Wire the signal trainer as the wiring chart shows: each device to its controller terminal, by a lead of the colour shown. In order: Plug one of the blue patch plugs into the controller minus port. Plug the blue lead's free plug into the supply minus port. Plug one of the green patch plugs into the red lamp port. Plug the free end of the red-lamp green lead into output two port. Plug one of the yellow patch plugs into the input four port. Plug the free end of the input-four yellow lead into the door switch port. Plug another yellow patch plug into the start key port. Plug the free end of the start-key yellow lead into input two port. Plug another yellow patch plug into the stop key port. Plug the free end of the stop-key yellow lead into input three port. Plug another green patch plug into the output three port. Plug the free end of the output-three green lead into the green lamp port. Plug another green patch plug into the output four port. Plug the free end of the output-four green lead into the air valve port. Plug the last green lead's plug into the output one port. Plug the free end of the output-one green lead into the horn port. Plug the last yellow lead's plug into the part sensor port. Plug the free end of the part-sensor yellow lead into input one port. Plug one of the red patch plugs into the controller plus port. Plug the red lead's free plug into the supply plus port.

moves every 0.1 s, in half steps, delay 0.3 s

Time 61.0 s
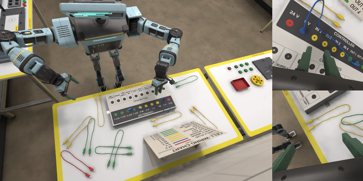C562 R420713357547588500501500400110e332657403 L556728364502593464422479441028e584681457

L470488488515482526500
L471492486515482524500
L471494485515482524500
L471498485517482524500
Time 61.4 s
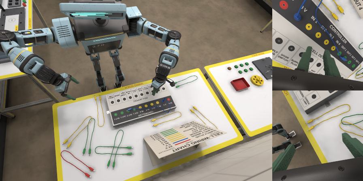C562 R420714357547588500501500400110e332657403 L549724362487596476437473427028e579681448

L471500485515482524500
L472502483515482524500
L472504483515482524500
L473506481515482524500
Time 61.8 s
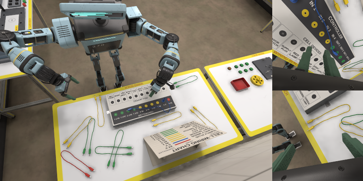C562 R420714357547588500501500400110e332657403 L542723359472595485453473416028e575682442

L473506479515482524500
L473506479515482524500
L471506478515482524500
L471506478515482524500
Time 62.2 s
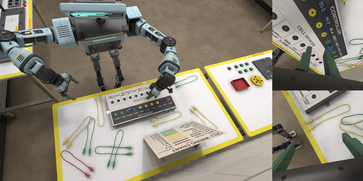C562 R420714357547588500501500400110e332657403 L536724354457590491470477407028e569684435

L471506478515482524500
L471508478515482524500
L472508476515482526500
L472510476515482524500
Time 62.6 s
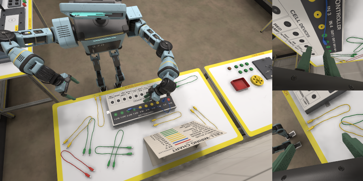C562 R420714357547588500501500400110e332657403 L531725350444583495485484403028e564687431

L474514477515482524500
L473520479514484521500
L476528482511486518500
L481536488505492510500
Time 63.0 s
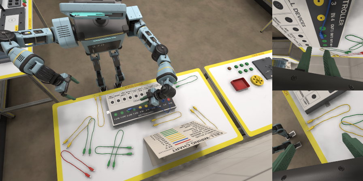C562 R420714357547588500501500400110e332657403 L524728345429570495502496400028e554692424

L489546494
L492540498
L494530498
L498516499
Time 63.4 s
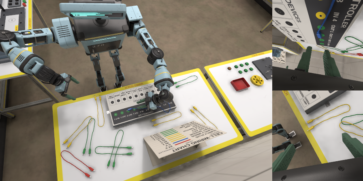C562 R420714357547588500501500400110e332657403 L520734342423564494509502400028e550696422

hold
L500500500
hold
L500500500500498500500
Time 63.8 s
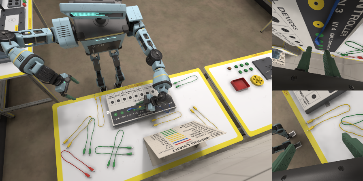C562 R420714357547588500501500400110e332657403 L519740342423564494509501400028e548699421

L498502499500496500500
L494504500500492500500
L489506501500488500500
L489508501500486500500
L487508500500486500500
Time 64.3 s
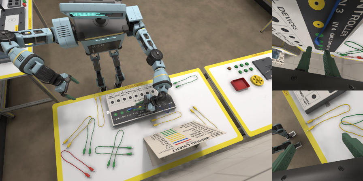C562 R420714357547588500501500400110e332657403 L519740342424564492511501401028e551700423

L485510501500484500500e534506526
L483510501500482500500
L485508500498482499500
L485510500498482499500
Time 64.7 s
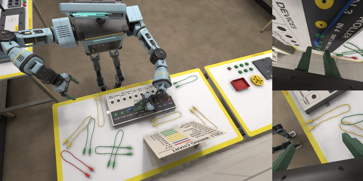C562 R420714357547588500501500400110e332657403 L516741342425564486520501402028e556702427

L485510501500482500500
L483510501500482500500
L484512499499484502500
L482514498499488502500
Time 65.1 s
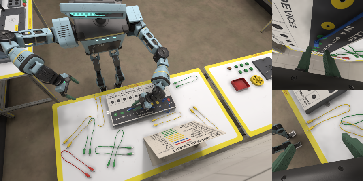C562 R420714357547588500501500400110e332657403 L513744342428565475533501406028e563703432

L482516496500492500500
L483516495498496499500
L487514494
L491510495
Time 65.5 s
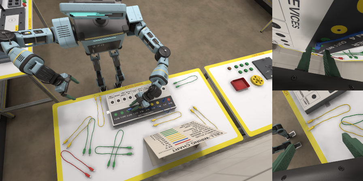C562 R420714357547588500501500400110e332657403 L509746342431564467544501410028e566705435

L495506496
hold
hold
L500500500500500500472
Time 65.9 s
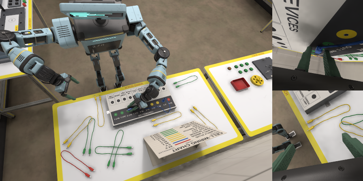C562 R420714357547588500501500400110e332657403 L506749341432564465545500411028e564706434

hold
hold
hold
hold
